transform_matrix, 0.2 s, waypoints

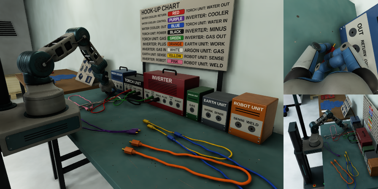R 615 431 17, 55 51 -66, 68 -73 0, 11, tips 0 -12 159, -11 0 128, 0 18 158, 24 0 97. Base. Camera -110 -747 391, 64 72 -28, 74 -67 -2
matrix: 0.484 0.684 0.545 0.615 0.453 -0.729 0.512 0.431 0.748 -0.001 -0.663 0.017; gripper: 0.011; thumb: 0.000 -0.012 0.159; index: -0.011 0.000 0.128; middle: 0.000 0.018 0.158; ring: 0.024 0.000 0.097
base: 0.000 0.000 0.000

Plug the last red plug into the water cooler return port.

matrix: 0.490 0.680 0.545 0.616 0.456 -0.733 0.505 0.429 0.743 0.001 -0.669 0.019; gripper: 0.000; thumb: 0.000 -0.003 0.155; index: -0.012 0.000 0.127; middle: 0.000 0.007 0.153; ring: 0.023 0.000 0.099
